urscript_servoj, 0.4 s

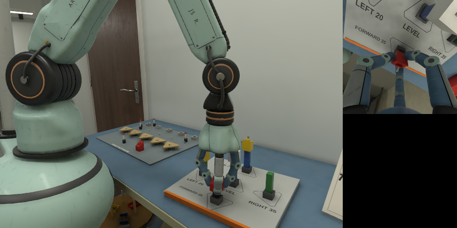R joints 52 30 124 6 25 26, 239 -314 63, -2 1 -100, 12 -99 -2, 23, tips 0 -20 146, 17 8 147, -17 9 147. Torso joints 322. Base. Camera -153 -591 348, 66 72 -23, 73 -68 -4
servoj([0.9039, 0.5180, 2.1712, 0.1068, 0.4361, 0.4473])
rq_move(214)
set_thumb([0.000, -0.020, 0.146])
set_index([0.017, 0.008, 0.147])
set_middle([-0.017, 0.009, 0.147])
set_torso([0.322])
set_base([0.000, 0.000, 0.0000])

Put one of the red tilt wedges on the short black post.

servoj([0.9041, 0.5189, 2.1719, 0.1075, 0.4353, 0.4460])
rq_move(215)
set_thumb([0.000, -0.020, 0.147])
set_index([0.018, 0.009, 0.147])
